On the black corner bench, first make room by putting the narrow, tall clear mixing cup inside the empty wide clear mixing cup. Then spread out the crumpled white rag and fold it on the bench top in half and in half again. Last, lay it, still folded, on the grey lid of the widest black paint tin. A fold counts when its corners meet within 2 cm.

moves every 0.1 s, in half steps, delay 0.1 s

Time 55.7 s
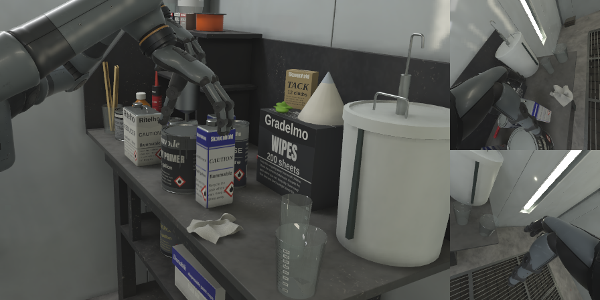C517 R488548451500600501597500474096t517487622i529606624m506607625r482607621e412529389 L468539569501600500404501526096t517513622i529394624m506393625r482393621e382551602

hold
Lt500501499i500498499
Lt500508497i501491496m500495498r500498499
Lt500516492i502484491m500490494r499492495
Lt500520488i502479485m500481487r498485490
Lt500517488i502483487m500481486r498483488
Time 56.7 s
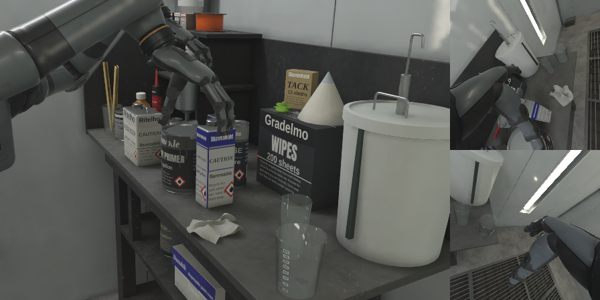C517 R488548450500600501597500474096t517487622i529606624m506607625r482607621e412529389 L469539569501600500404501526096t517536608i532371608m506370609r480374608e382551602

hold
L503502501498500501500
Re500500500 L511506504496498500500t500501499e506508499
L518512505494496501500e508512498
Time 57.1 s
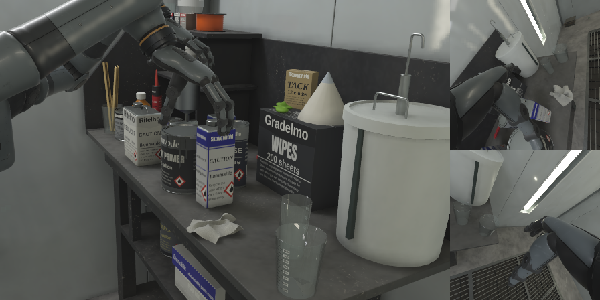C517 R488548450500600501597500474096t517487622i529606624m506607625r482607621e412529389 L469539569501600499403501526096t517536607i532370606m506369607r480369604e382551602

L524518508491494500500e516520497
L531524510489494501500e518524496
L539530508487492502500e522530494
L546534504486492502500e525530492
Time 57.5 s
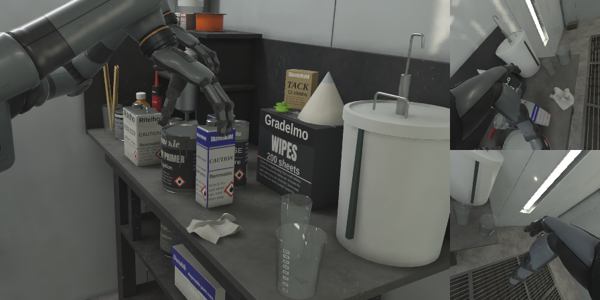C517 R488548450500600501597500474096t517487622i529606624m506607625r482607621e412529389 L474543571500600493403502522096t517536607i532370606m506369607r479369604e386555601

L553544499484492503500e531536490
L558548492486492502500e538534486
L566552484486494502500e547532482
L569554474487494504500e550534479
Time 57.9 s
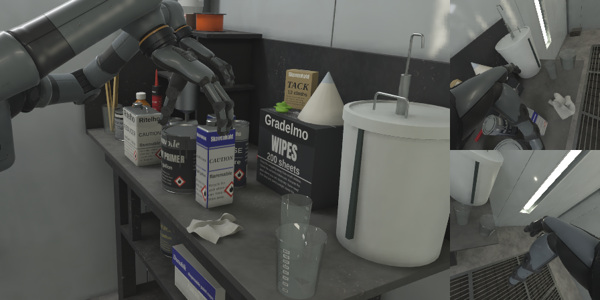C517 R488548451500600501597500474096t517487622i529606623m506607625r482607621e412529389 L485552570498598481401501516096t517536607i532370606m506369607r479369604e393561599

L575558462487494506500e556532473
L576558450491496504500e561528469
L576556437493500503500e562526464
L575552424497500504500e565518460
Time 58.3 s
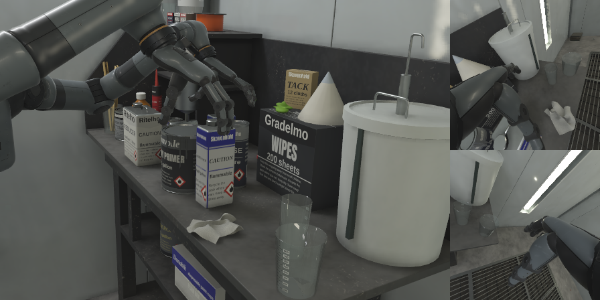C517 R488548451500600501597500474096t517487622i529606623m506607625r482607621e412529389 L501564563494596472401498513096t517536607i532370606m506369607r479369604e405567593

L574546414502502504500e566506457
L568540410504504503500
L563534405506504499500
L559528405510504497500e557490453
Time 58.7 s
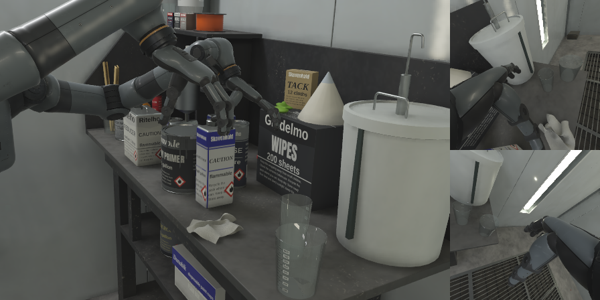C517 R488548451500600501597500474096t517487622i529606624m506607625r482607621e412529389 L517574545490596472401494515096t517536607i532370606m506369607r479369604e420569584

L553520406513504496500e555484452
L545512414514504493500e549480454
L539506419514506493500e543478455
L534500428514504491500e538474460
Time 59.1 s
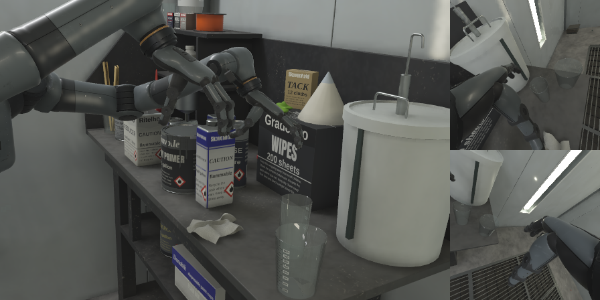C517 R488548450500600501597500474096t517487622i529606623m506607625r482607621e412529389 L528579526490598482402494517096t517536607i532370606m506369607r479369604e432566573

L530496437515504490500e531476463
L526494448515504490500e526480466
L521492455514504491500e520476473
L515492466510502493500e515480480
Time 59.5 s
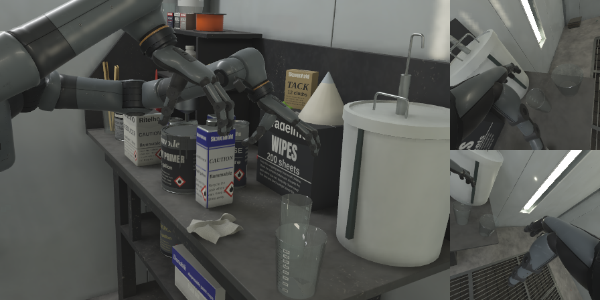C517 R488548450500600501597500474096t517487622i529606623m506607625r482607621e412529389 L536579513495600493402497520096t517536607i532370606m506369607r479369604e440560564

L511492477508502494500e512486483
L508494485505502496500e509492487
L503496492503500496500e503494496
Le500500500
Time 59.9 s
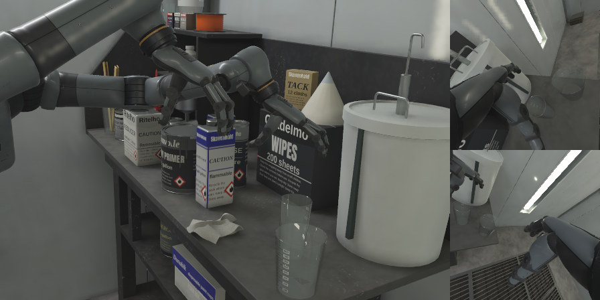C517 R488548450500600501597500474096t517487622i529606624m506607625r482607621e412529389 L539577507499600500402499521096t517536607i532370606m506369607r479369604e442557560

L500498500
hold
hold
L503508501t500495503i499504504m500505504r501505504
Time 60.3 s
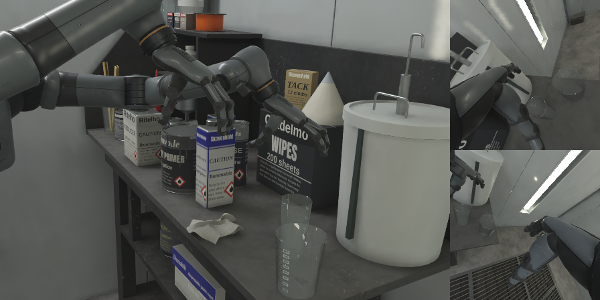C517 R488548451500600501597500474096t517487622i529606623m506607625r482607621e412529389 L539577507500600500402500521096t517536607i532370606m506369607r479369604e443557560

L506516504t500493508i499510509m500510509r501510509
L507522505t500488509i499511509m500512509r501512510
L509520505t500486508i499513509m500512509r501512509
L509520505t500489505i499513508m500513508r501513508
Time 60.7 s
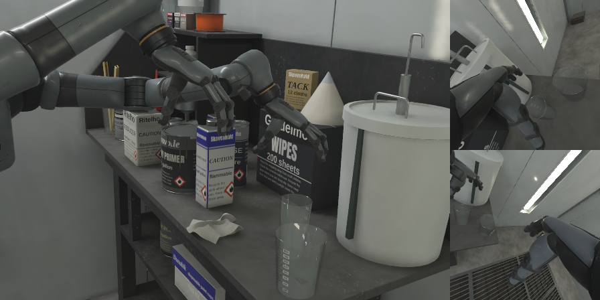C517 R488548450500600501597500474096t517487622i529606624m506607625r482607621e412529389 L540580508500600500402500521096t517529614i531378613m506377615r480378612e442558559

L509518505i499511507m500512507r501513507
L507520505i499509505m500505503r501506503
L507518505t500499500i500504502m500505502r500504502
L509518505t500497501i500503501r500502501
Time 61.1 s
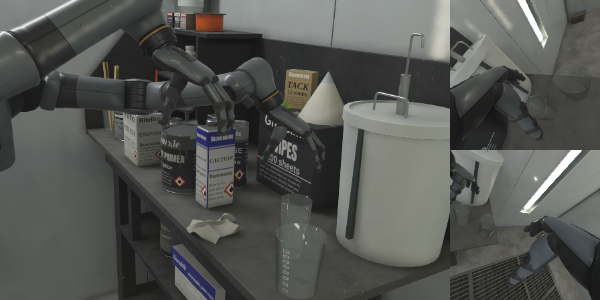C517 R488548450500600501597500474096t517487622i529606624m506607625r482607621e412529389 L542584509500600500402500521096t517517620i529392622m506391623r482392620e443559559

L509520505t500496502i500501501
L509520505r500501500
L509518505i500499500m500502501
L507518505t500490503i500505502m500504501
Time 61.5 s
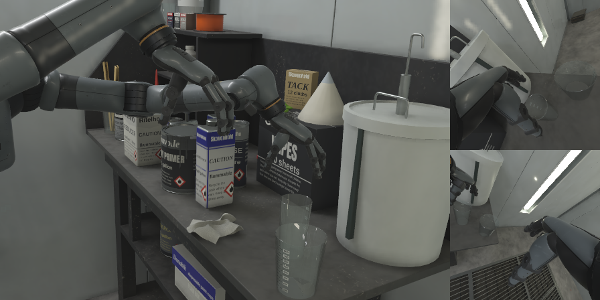C517 R488548450500600501597500474096t517487622i529606624m506607625r482607621e412529389 L544589510500600500402500521096t517514621i529394623m506394624r482394621e443561558

L507520505t500498500i500501500m500501500
L509520505t500492502i500505502m500502500
L509518505t500504499i500498499m500498499
L507518505m500498500
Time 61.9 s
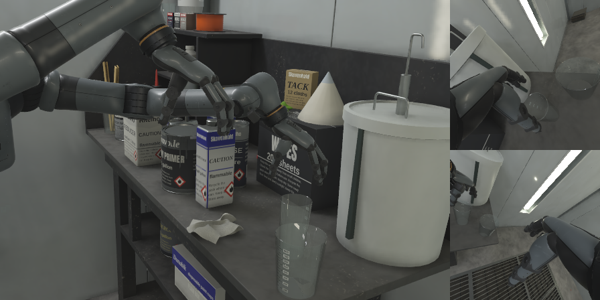C517 R488548450500600501597500474096t517487622i529606623m506607625r482607621e412529389 L546593511500600500402500521096t517509623i529397624m506396625r482394621e443562557

L508518503498502501500
L509520505
L507516505
L504510503
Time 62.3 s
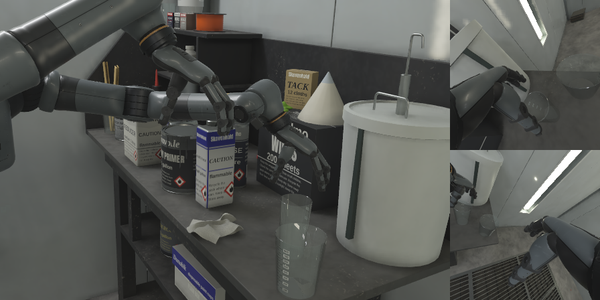C517 R488548450500600501597500474096t517487622i529606624m506607625r482607621e412529389 L548597512499600499402499522096t517512622i529395623m506394625r482394621e443563555

hold
hold
hold
hold
L500514500
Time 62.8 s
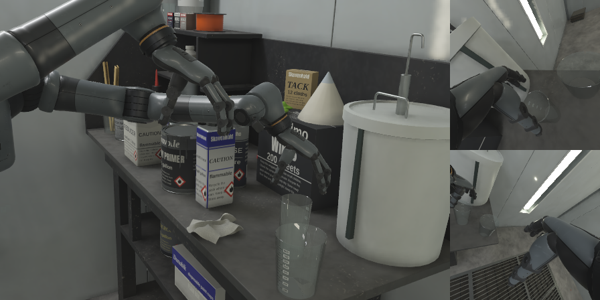C517 R488548450500600501597500474096t517487622i529606624m506607625r482607621e412529389 L548599512499600499402500522096t517512622i529395623m506394625r482394621e443564555

L498528501
L497538499
L499538498
L500534500
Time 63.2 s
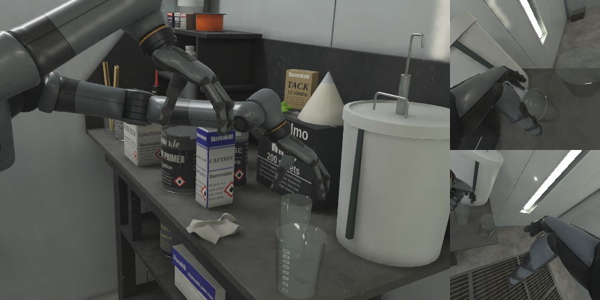C517 R488548450500600501597500474096t517487622i529606624m506607625r482607621e412529389 L548604512499600500402500522096t517512622i529395623m506394625r482394621e443566555

L498526501
L498514501
L500504500
hold
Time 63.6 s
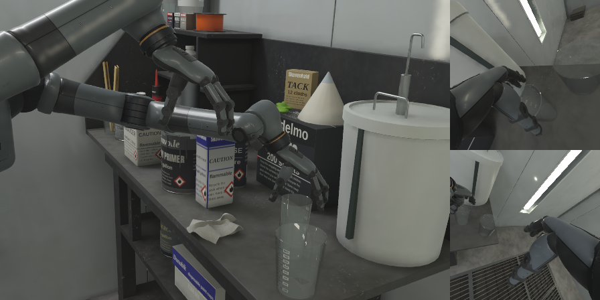C517 R488548450500600501597500474096t517487622i529606624m506607625r482607621e412529389 L548609512499600500402500522096t517512622i529395623m506394625r482394621e442568555

Lt500498501m500503500r500503500
Lt500496501i500501501m500505500r500505500
Lr500505500
Lt500497501i500502501m500505500r500505500
Lt500493501i500502501m500505500r500505500
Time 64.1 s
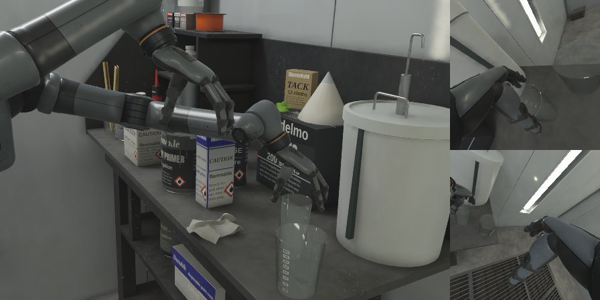C517 R488548450500600501597500474096t517487622i529606624m506607625r482607621e412529389 L548609512499600500402500522096t517509623i529395624m506398625r483399621e442568555

Li500504501m500505500r500505500
Li500505500m500505500r500505500
Lt499497499i500505500m500505500r500505500
Lt499497500i500504500m500505500r500505500
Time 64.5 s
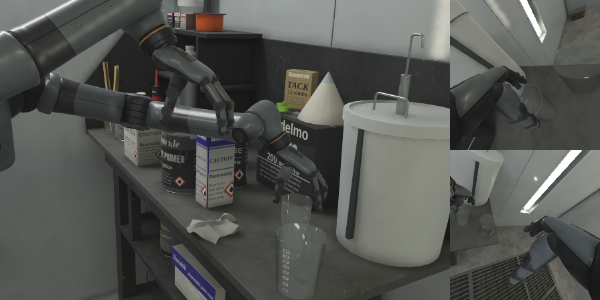C517 R488548450500600501597500474096t517487622i529606624m506607625r482607621e412529389 L548609512500600500402500522084t517502624i528400625m506404625r483405621e442568555

Lt500497500i500505500m500505500r500505500
Lt500495500i500505500m500505500r500505500
Lt500501500i500504500m500501500r500505500
Li500504500m500499500r500505500
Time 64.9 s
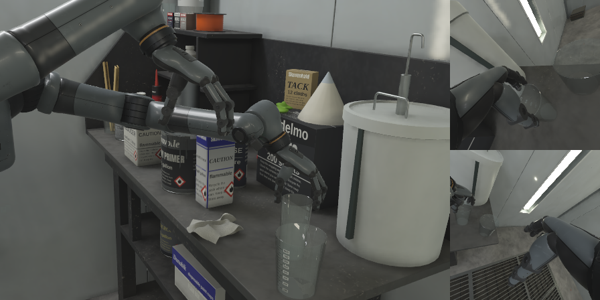C517 R488548450500600501597500474096t517487622i529606624m506607625r482607621e412529389 L548609512500600500402500522075t517499624i528407625m506409625r484411621e442568555

Li500504500r500505500
Li500504500r500505500
Li500504500r500505500
Li500505500r500505500
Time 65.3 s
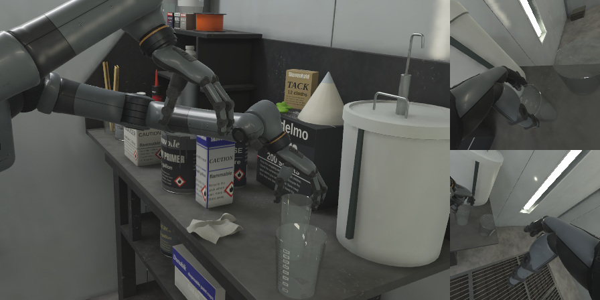C517 R488548450500600501597500474096t517487622i529606624m506607625r482607621e412529389 L548609512500600500402500522075t517501624i527411625m506408625r484417621e442568555

Lt500497500i500501500m500501500r500497500
Lt500493501i500502500m500502500
Lt501491501i500502500
Lt501492501i500504500m500503500
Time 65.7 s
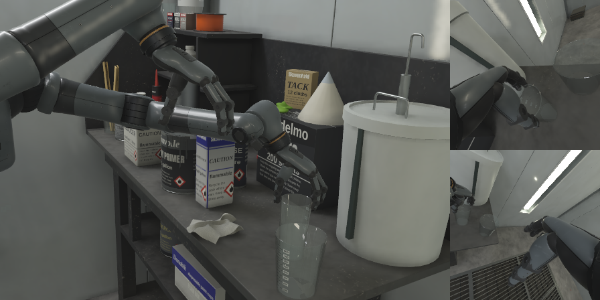C517 R488548450500600501597500474096t517487622i529606624m506607625r482607621e412529389 L548609512499600500402500522074t516500624i527412625m506409625r484417621e442568555

Li500505500
hold
Li500505500r500501500
Li500505500
L498496501
L500484500
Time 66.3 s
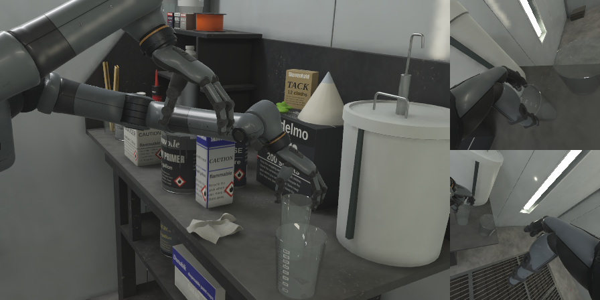C517 R488548450500600501597500474096t517487622i529606624m506607625r482607621e412529389 L548609512499600500402500522071t517499624i527412625m506410625r484416621e442568555

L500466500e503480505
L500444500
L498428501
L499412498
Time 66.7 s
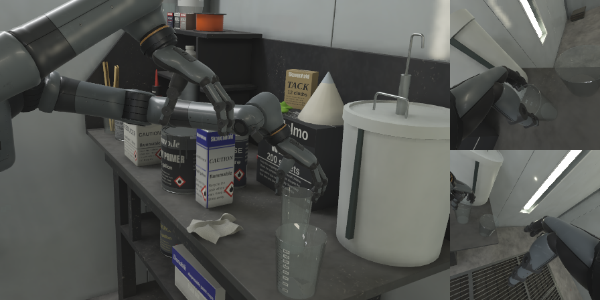C517 R488548450500600501597500474096t517487622i529606623m506607625r482607621e412529389 L548602512500600499402500522071t517499624i527412625m506410625r484416621e443565555

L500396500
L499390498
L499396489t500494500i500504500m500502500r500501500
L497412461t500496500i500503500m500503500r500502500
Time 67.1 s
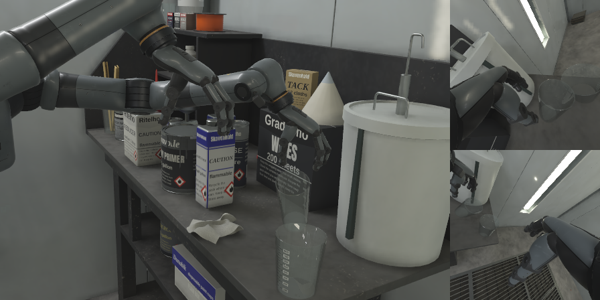C517 R488548451500600501597500474096t517487622i529606624m506607625r482607621e412529389 L548581512500600499402500522063t517494625i527416625m506412625r484417621e445557554

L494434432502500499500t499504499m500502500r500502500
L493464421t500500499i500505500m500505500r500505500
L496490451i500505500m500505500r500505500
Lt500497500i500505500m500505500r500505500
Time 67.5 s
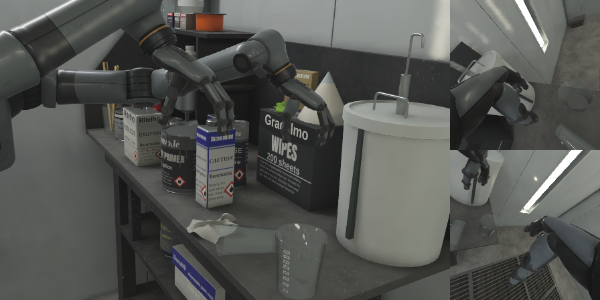C517 R488548451500600501597500474096t517487622i529606623m506607625r482607621e412529389 L547567500500600500402500522060t517493624i527420625m506415625r484419621e448550546

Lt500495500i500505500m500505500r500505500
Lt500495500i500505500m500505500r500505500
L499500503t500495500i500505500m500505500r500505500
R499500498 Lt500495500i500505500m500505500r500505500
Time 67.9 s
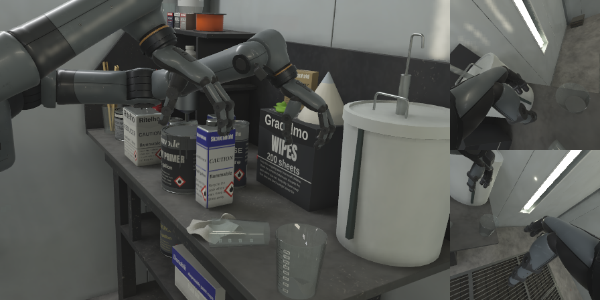C517 R488548451500600501597500474096t517487622i529606624m506607625r482607621e412529389 L547567499500600500402500522048t517488624i526426625m506421625r485426621e449550545

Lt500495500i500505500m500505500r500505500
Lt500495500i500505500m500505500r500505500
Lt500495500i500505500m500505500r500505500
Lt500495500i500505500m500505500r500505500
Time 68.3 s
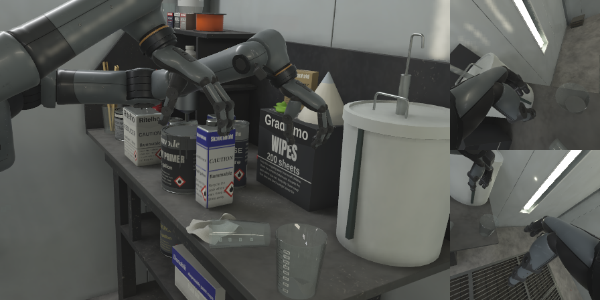C517 R488548450500600501597500474096t517487622i529606624m506607625r482607621e412529389 L547567498500600500402500522036t517483624i525432625m506428625r486432621e449550545

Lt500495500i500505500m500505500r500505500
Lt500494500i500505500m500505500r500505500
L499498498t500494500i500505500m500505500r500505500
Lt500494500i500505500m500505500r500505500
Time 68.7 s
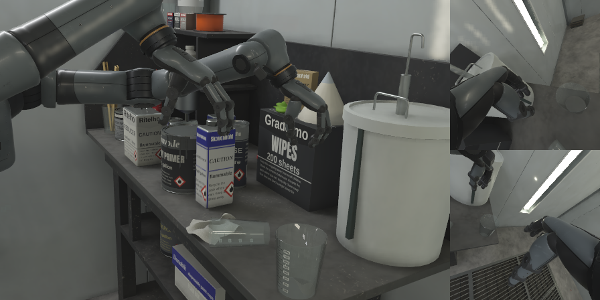C517 R488548451500600501597500474096t517487622i529606624m506607625r482607621e412529389 L547567499500600500402500522024t517477624i525438625m506434625r486438621e449550545

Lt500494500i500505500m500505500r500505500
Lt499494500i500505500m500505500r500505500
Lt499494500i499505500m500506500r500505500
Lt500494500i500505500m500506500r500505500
